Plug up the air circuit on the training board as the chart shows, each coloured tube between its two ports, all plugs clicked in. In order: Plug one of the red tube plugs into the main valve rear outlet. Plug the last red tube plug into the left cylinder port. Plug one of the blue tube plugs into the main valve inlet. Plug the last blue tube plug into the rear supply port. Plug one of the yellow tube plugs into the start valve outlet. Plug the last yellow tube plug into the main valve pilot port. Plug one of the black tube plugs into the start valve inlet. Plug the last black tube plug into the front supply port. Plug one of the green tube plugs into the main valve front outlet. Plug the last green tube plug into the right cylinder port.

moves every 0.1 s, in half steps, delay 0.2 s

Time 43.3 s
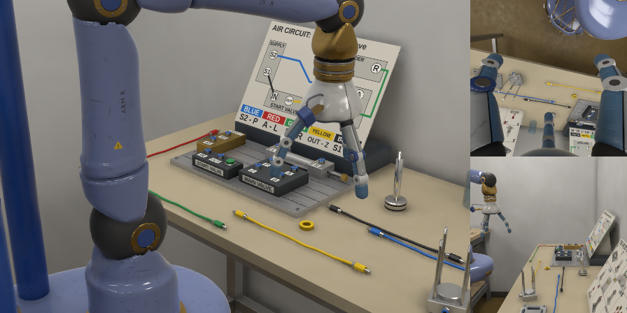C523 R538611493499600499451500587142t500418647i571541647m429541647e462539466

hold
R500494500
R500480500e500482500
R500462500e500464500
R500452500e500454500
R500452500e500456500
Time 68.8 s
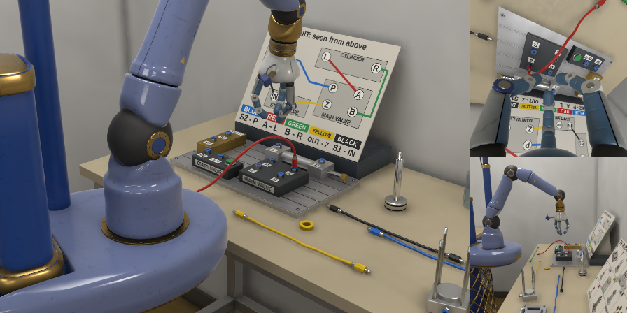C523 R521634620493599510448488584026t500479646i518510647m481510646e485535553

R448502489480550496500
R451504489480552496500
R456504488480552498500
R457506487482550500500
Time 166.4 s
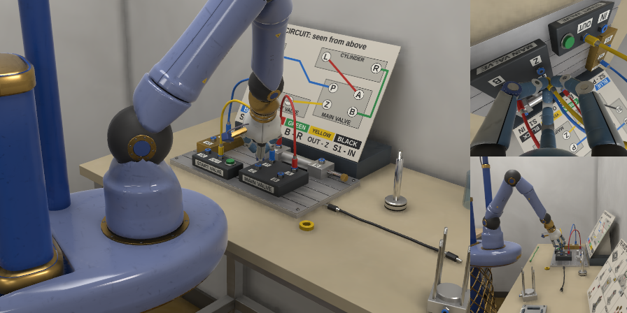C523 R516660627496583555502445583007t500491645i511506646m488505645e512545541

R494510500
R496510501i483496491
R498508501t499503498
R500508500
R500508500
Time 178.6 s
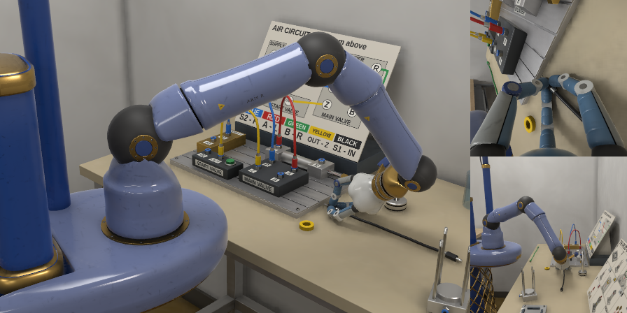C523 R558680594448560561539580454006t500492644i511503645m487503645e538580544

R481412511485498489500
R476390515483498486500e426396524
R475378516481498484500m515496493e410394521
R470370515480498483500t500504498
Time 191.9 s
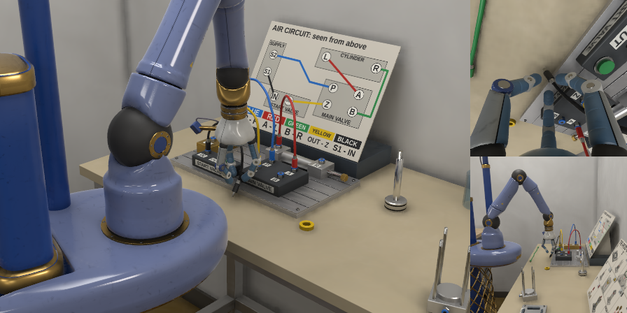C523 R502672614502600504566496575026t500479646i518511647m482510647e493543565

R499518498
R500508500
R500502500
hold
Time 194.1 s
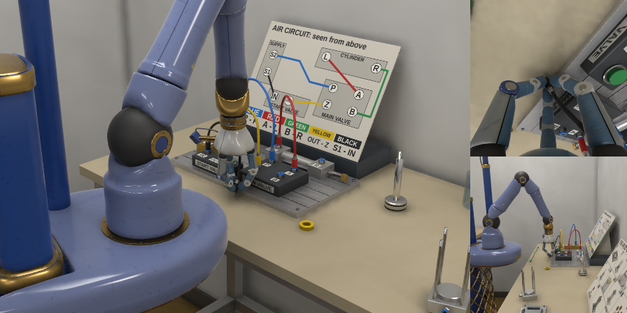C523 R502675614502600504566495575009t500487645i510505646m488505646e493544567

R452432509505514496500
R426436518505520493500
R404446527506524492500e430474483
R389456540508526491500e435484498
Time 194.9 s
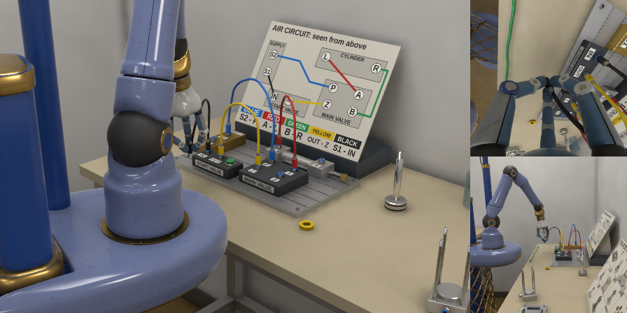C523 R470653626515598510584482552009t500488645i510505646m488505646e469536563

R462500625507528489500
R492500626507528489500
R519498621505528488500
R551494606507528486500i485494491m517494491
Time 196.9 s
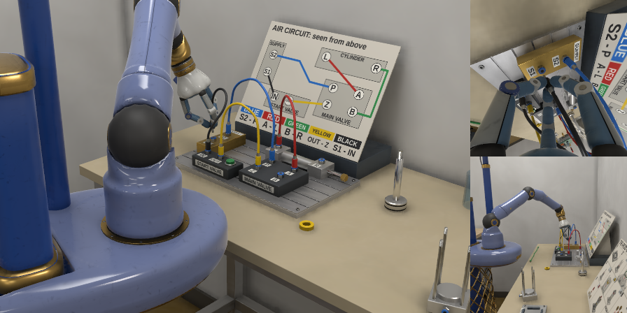C523 R486659673541591502591459499008t500488645i510506646m488506646e463568598

hold
R502502499501500502500
R500500500
hold
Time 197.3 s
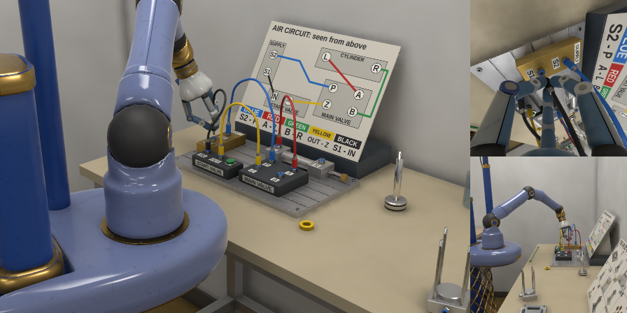C523 R486660673539592504592461498008t500488645i510506646m488506646e464567597

hold
R499504498
R499510498
R499512498
R500510500
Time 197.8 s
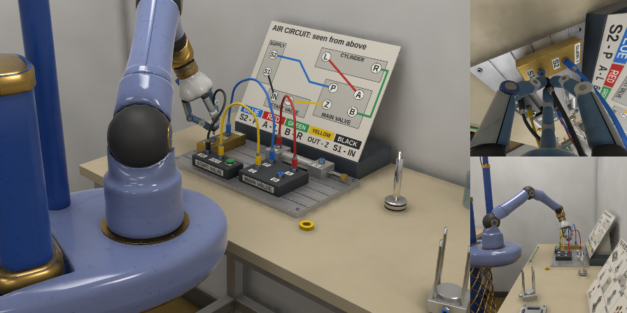C523 R486661673539592505592461498008t500488645i510506646m488506646e464568598

R500508497
R500506497
hold
hold
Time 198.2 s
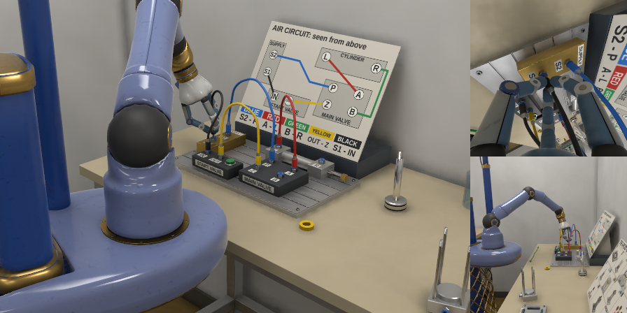C523 R486663672539592505592461498008t500488645i510506646m488506646e464568598

hold
R500504500
hold
R502504499
R502504499
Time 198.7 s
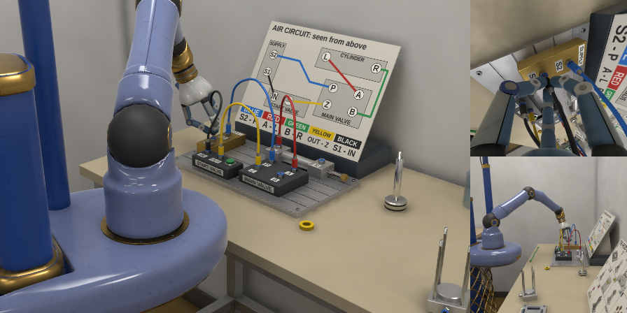C523 R486663673539592505592461498008t500488645i510506646m488506646e463568598

hold
hold
R499506498t499513493i477490485m524490485
R500510497t499516491i474488482m528488481
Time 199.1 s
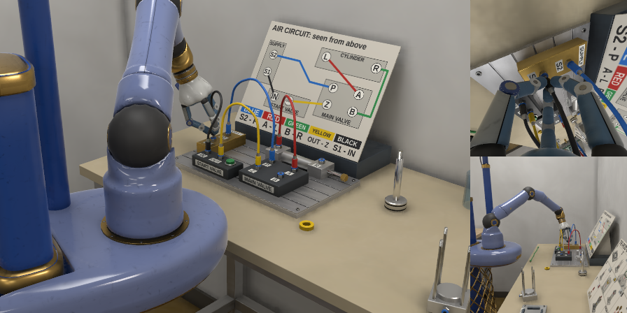C523 R486663672539592505592461498008t500488645i510506646m488506646e463568598

R500512497i474488481
R500514497t499516491m528487480
R502516499t499515491i474487481
R502520499t499515492i474487482m527487481
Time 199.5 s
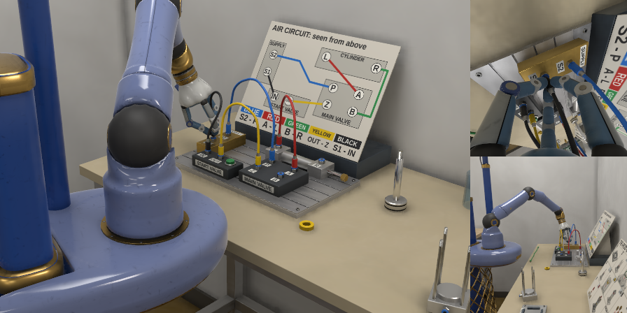C523 R486664672540592505592461498007t500490644i509506646m489506646e463569598

hold
hold
hold
R502504496
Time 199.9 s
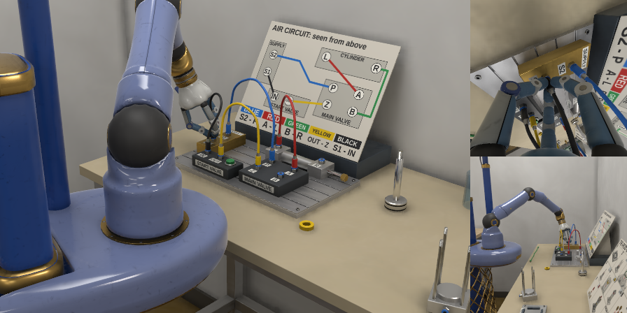C523 R486666673540592505592460498007t500490644i510506646m489507646e463569599

R502496496
hold
Rt499515491i473488481m528487480
hold
hold
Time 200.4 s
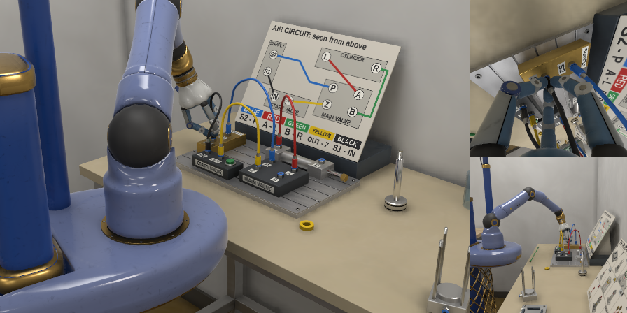C523 R486665672539592505592461498007t500490645i510506646m489506646e463569598

R500494497
R500490497
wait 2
R502502496
R502512496
R503512497
Rt499511494i479491487m523489486
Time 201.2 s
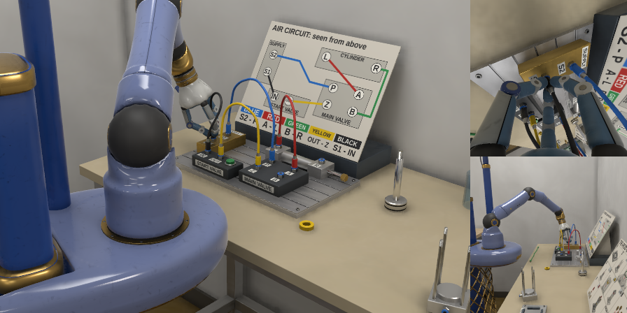C523 R486665672539592505592461498007t500490645i510506646m489506646e463569598

R503504497t500503498i492496496m508496496
R503498497t500499500i501500500m500499500
R503498497t500498500i501500500m499500500
Ri501501500m499501500
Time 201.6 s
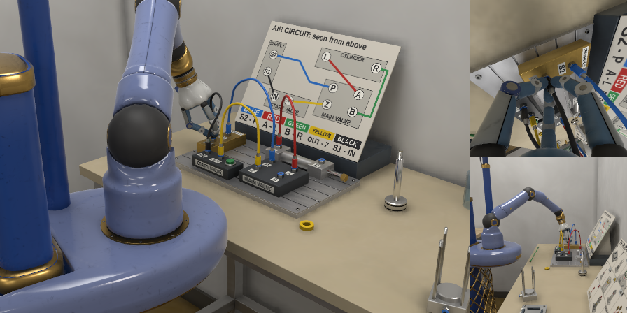C523 R486665672539592505592461498009t500489644i511507647m488507646e463569598

Rt500498500i501501500m498501500
Rt500494500i505504499m495503499
Rt500491501i507505499m495503500
Ri505503500
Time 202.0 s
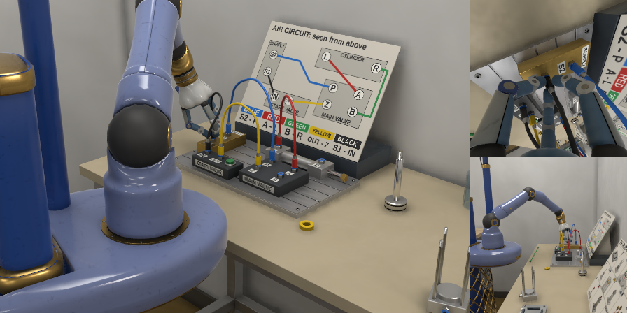C523 R486665672539592504592461498016t500485645i514508647m485508646e463569598

R497496500t500497501
R493478498t500500501
R488458495500498500500e505476485
R474440491500492506500t500502500i496498499m504498499e505462475
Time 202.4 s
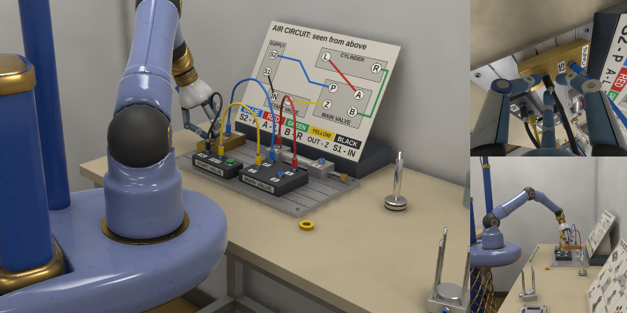C523 R486664672539592504592461498027t500478646i519511647m482510646e463568598

R457434487499484511500t500501500i500499500m500501500e503452466
R438442480497470515500m499501500e507446459
R427454473495460522500t500499500e516448457
R429468466492454525500
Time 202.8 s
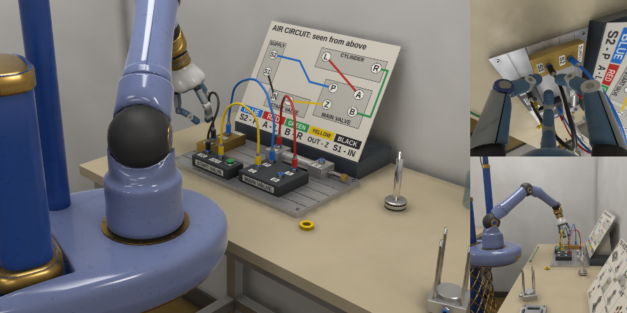C523 R477651669533594509594467510025t500480646i518510646m483510646e464558591

R435480461491452526500i500501500
R450488451488452526500
R464492439485452526500
R476494431484452524500
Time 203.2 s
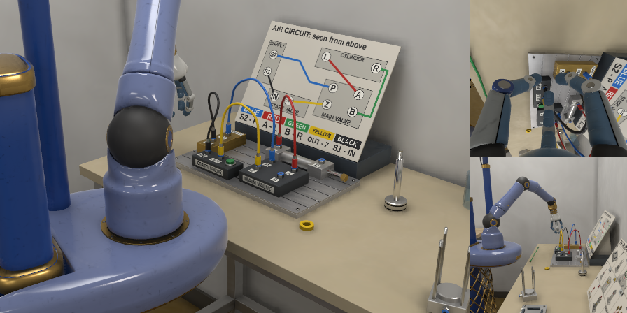C523 R463647661513599511589484543026t500479646i518510646m482511646e469550583

R480496428481452524500
R487500424480452523500
R495502423477452520500
R496500419476452518500
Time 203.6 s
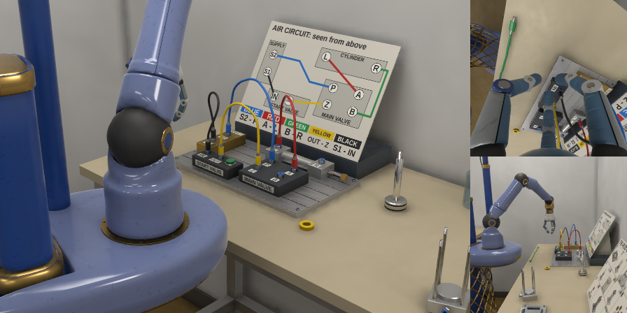C523 R458646646495600500570503572027t500479646i518511646m482511646e477545576

R496500419475452516500
R499500419474452512500
R500500421472452511500
R502504422471452509500
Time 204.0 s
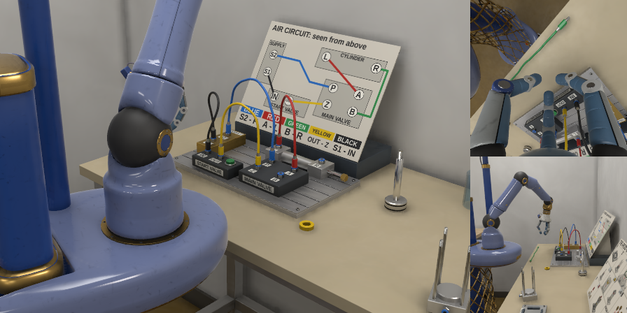C523 R458646629488597481540522589027t500479646i518511646m482511646e482544572

R506510424471452506500e518514511
R511518427471452503500
R518522432472452501500
R523528438470452499500
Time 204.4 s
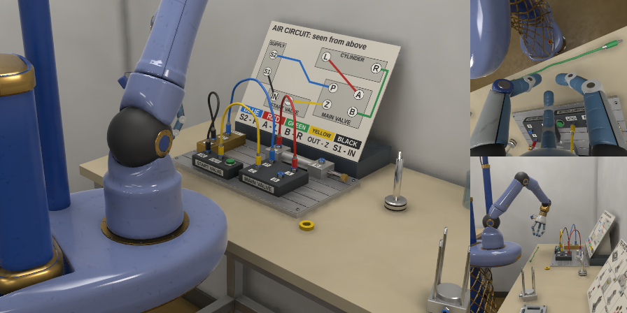C523 R459647613495591460507541591027t500479646i518511646m482511646e485546573

R530534446470452496500
R539540451472452492500
R546542453474452491500
R552544453475452490500
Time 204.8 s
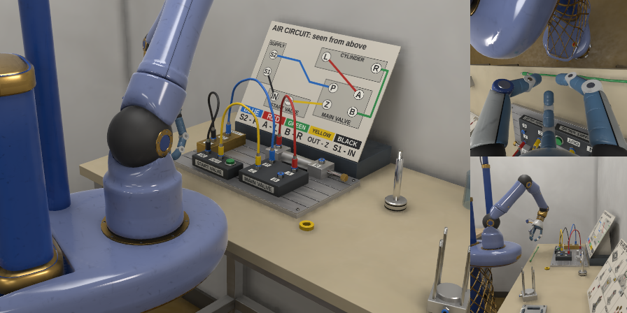C523 R466654600513581444479558579027t500479646i518511646m482511646e485551579

R554548456477452488500
R547548460480456486500
R535546464483462486500
R526542472487468488500
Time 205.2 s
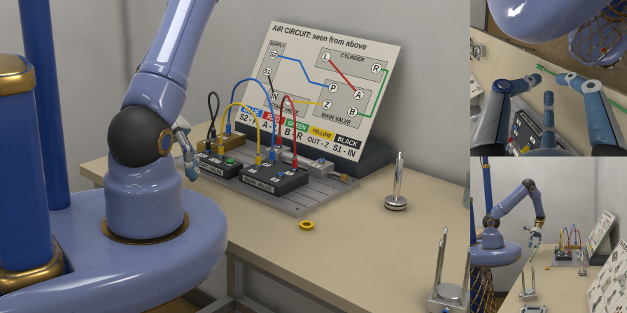C523 R477663591539570440461572558027t500479646i518511646m482511646e484557586

R520538477489472491500
R514530483493480492500
R508524488495486494500
R503514495497492497500
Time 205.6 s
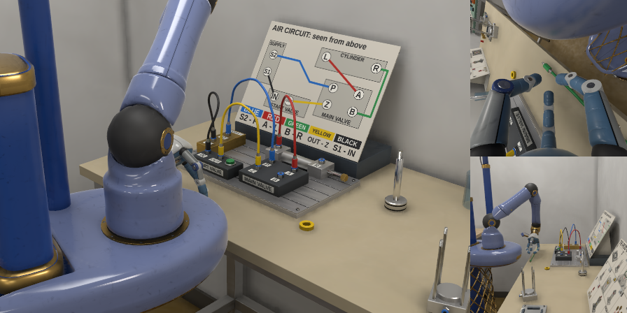C523 R482671586555561443456579543027t500479646i518511646m482511646e481564592

hold
hold
hold
R509504492
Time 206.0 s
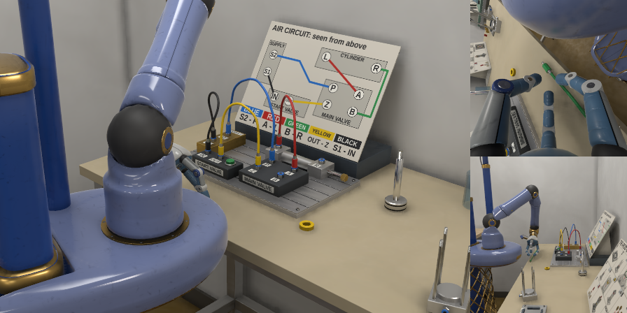C523 R482673586558560445456580541027t500479646i518511646m482511646e480566594

R515508484
R521512479500502500500
R517510483
R511504491
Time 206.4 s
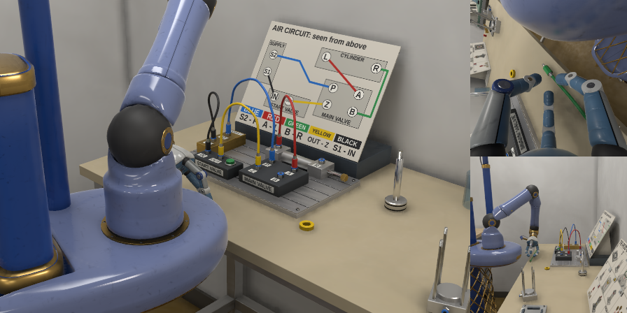C523 R485674583558560444456580541027t500479646i518511646m482511646e481566593

hold
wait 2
R501500502
R504500505e508504501 B498499500
R507500508 B495498500
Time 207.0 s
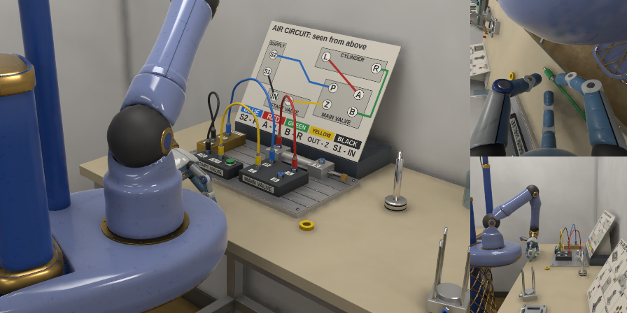C523 R486675582558560444456580541027t500479646i518511646m482511646e482566593

R509500511 B492497500
R513498515 B490497500
R517498520 B489496500
R518500521 B487495500
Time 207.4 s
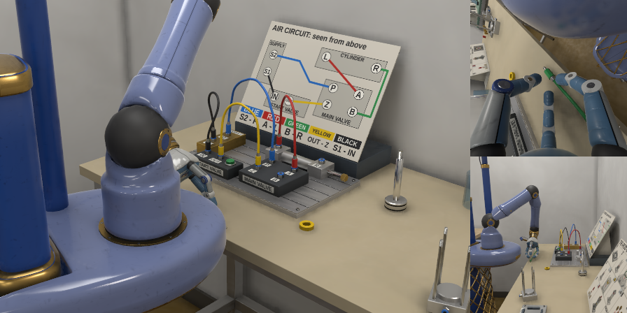C523 R486675582557560444456580541027t500479646i518511646m482511646e482566591

R518500521 B486494500
R518500521 B485495500
R521500524 B486495500
R521500524 B486495500
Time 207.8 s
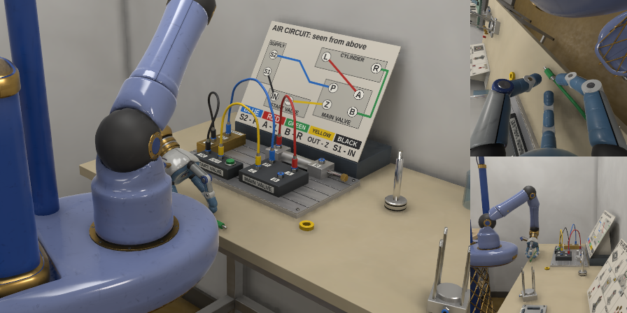C523 R486675582557560444457580541027t500479646i518511646m482511646e479567586

R518500521 B487495500
R516500518 B488495500
R513500515 B490496500
R510500512 B492497500
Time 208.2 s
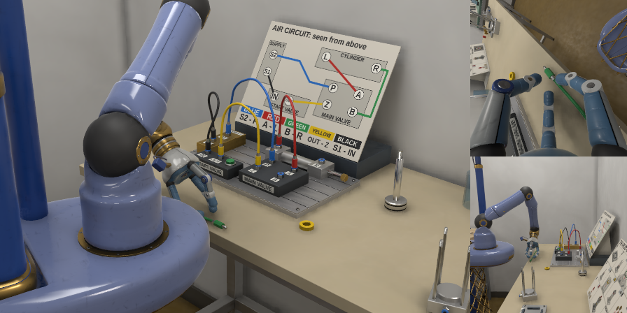C523 R486675582557560444457580541027t500479646i518511646m482511646e477568582

R508500509 B494498500
hold
hold
hold
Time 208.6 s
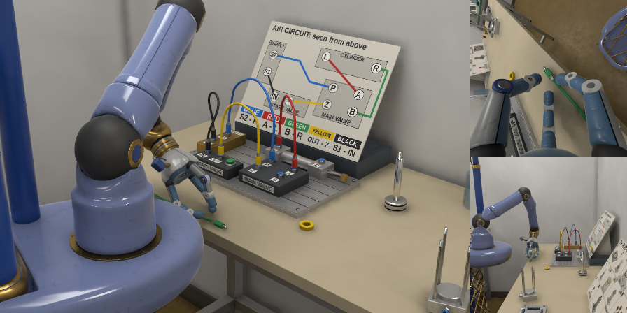C523 R486675582558560444457580541027t500479646i518511646m482511646e475569580

R508502493
R515504487
R523508483500502500500
R524510482
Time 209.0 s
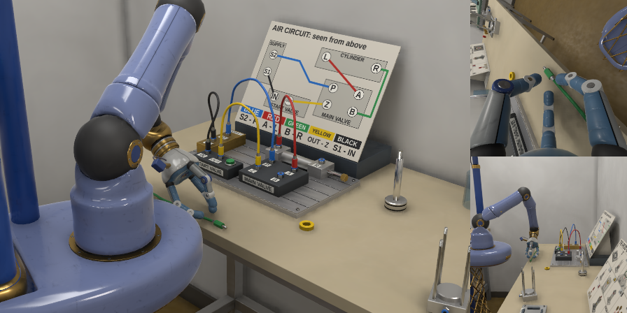C523 R487675581558560444457580541027t500479646i518511646m482511646e476569580

R517514486
R509518489
R503518495
R502512499
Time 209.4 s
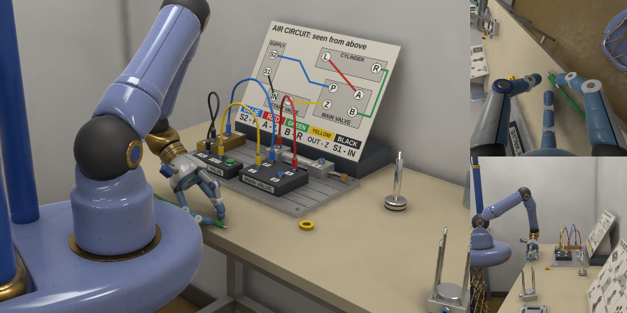C523 R491678578557560444457580541027t500479646i518511646m482511646e478570580

R502508499m500502501
hold
Rt500504500i497502501m503502501
Ri497502501m504502501
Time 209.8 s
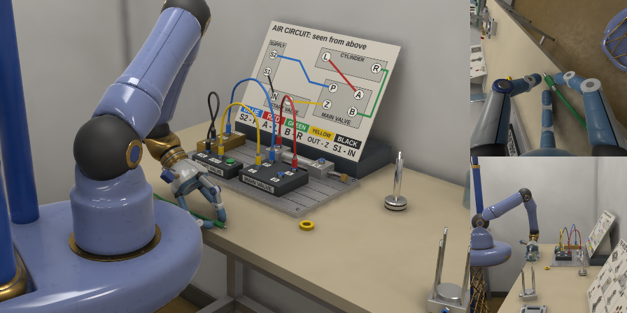C523 R491680578557560444457580541024t500479646i518507645m482507645e478571580

R502504499t500504500i497502501m504502501
Rt500504500i496501501m504501501
Rt500504500m504501501
Rt500504500i496501501m504501501
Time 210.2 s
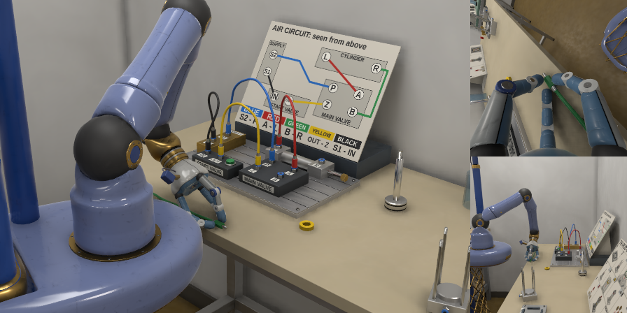C523 R492680578557560444457580541016t500483646i515505645m485505646e478571580

Rt500504500i500503500m500503500
Rt500501500i498502500m502502500
Rt500503498i494500497m507499497
Rt500506496i489497495m512496495
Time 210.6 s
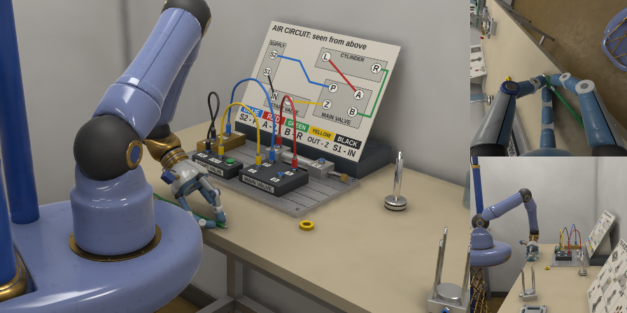C523 R492680578557560444457580541010t500488646i514504646m487504646e478571580

Rt500509495i484494492m516494492
Rm515495491
hold
hold
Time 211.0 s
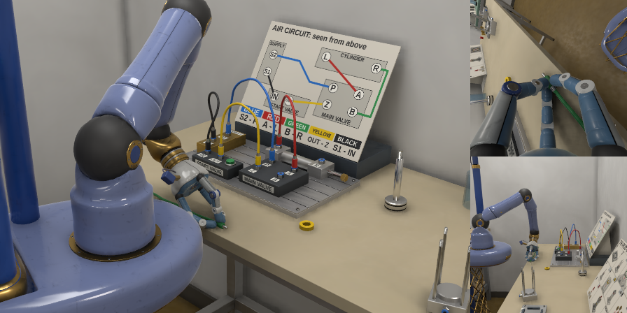C523 R492680578557560444457580541006t500492644i512503645m489503646e478571580

R503482497504504502500m515495492
R510462494508506506500t500505498
R527442485512510511500i484495492
R546434477516516515500
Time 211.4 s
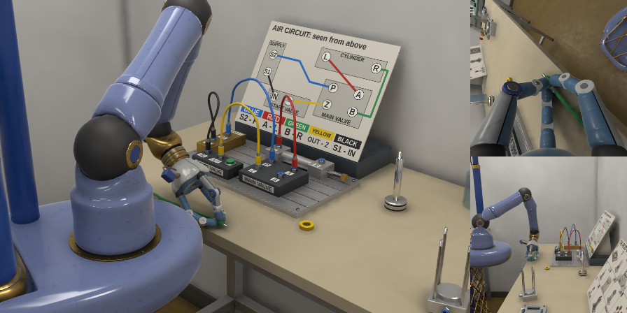C523 R492677577555562444456578544005t500492644i512503645m489503645e480567577

R572438462523522520500
R595448445528526523500
R605458439531528524500i484496491
R605464439532528522500m516496491
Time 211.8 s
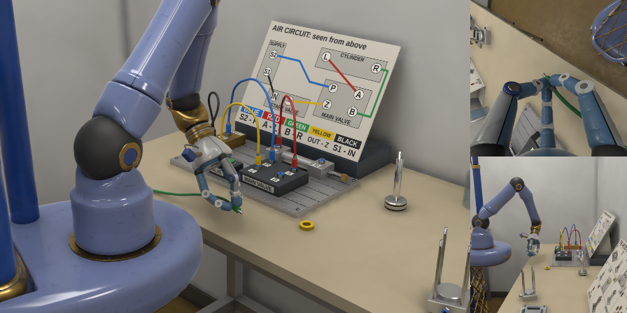C523 R506665570537577449454564562005t500493644i512503646m489503645e487549555

R606468446535528520500
R604468456537528518500t500504498
R587470478538530517500
R565472505539530514500e519496433
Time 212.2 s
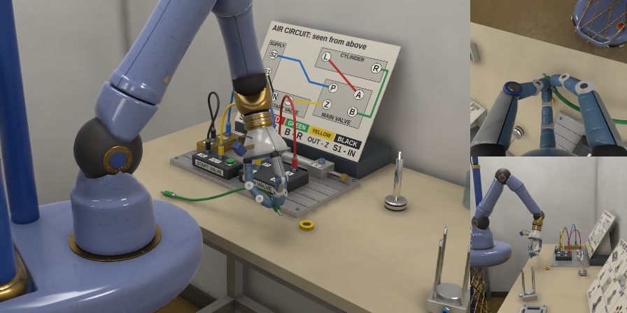C523 R527658559515592465461538584005t500493644i512503645m489503645e492540532

R541476533542530512500
R524480553542528509500
R507484579542528509500t500503498
R492488602543530508500i483496492
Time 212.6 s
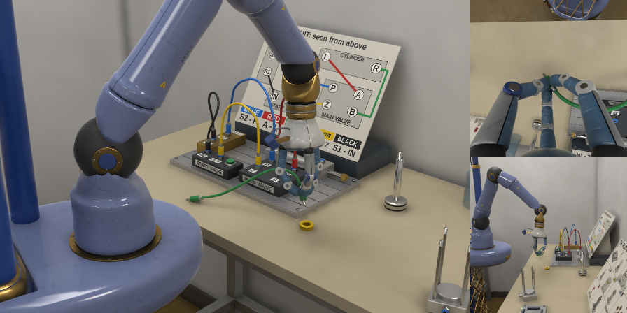C523 R537653565501600491478509597005t500493644i512503645m489503645e495540521

R480490615544530505500
R469490621541528502500i483497491
R464492621540526500500m517497492
R467496615540526497500
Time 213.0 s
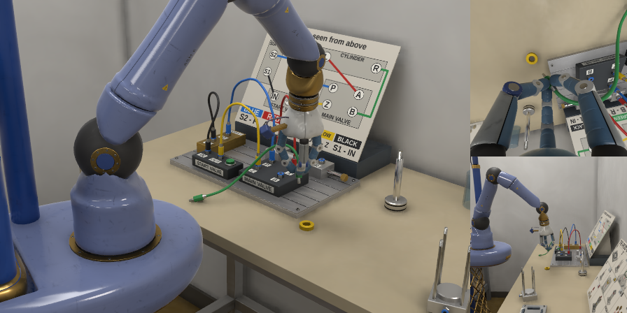C523 R534650588499598520499480598005t500493643i512503646m489503645e496541521

R471506598537524497500
R475518579534520497500m517497491
R482532555529518497500t500502499i483497491
R487538534525516495500
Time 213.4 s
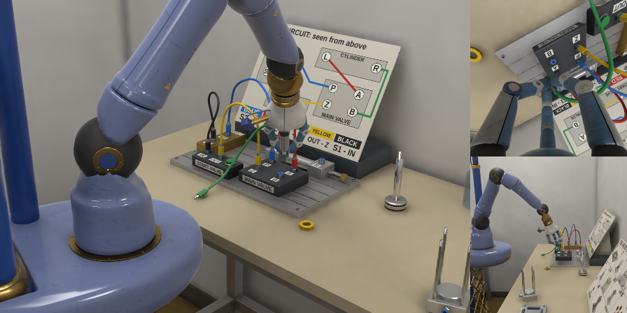C523 R529651609507590544515456588004t500493643i512503645m489503646e497542526

R490536516519512497500
R493530504511508498500
R493520498507504499500i482497491
Rm518497491
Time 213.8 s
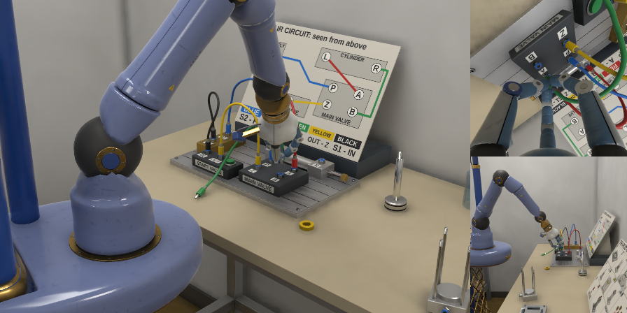C523 R528657614513583554521444580004t500493643i512503645m489503646e499545530

hold
hold
Rt500501500
hold
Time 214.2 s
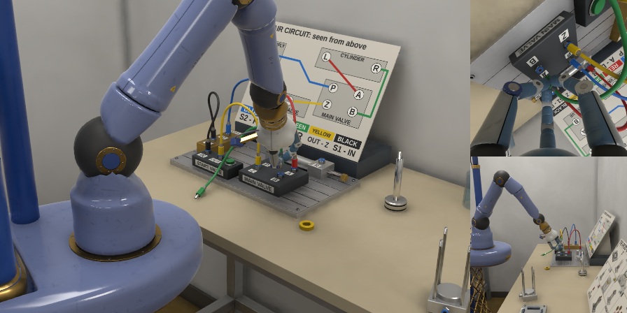C523 R528659614514582556522443579004t500493643i512503645m489503646e500545530

R502502499i482498490
R503506497500500503500
hold
Ri482498491m518498491
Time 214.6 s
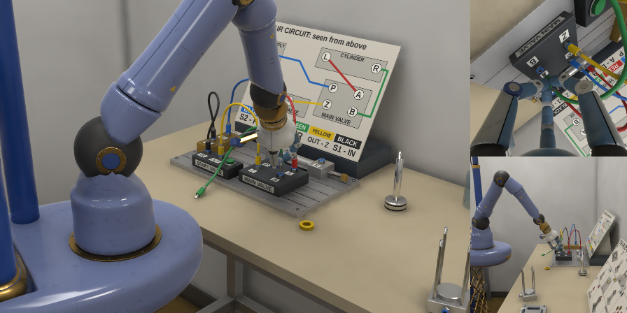C523 R528659614513582556522443579004t500493644i512503645m489503646e501546529

hold
hold
R500506500
R500512500
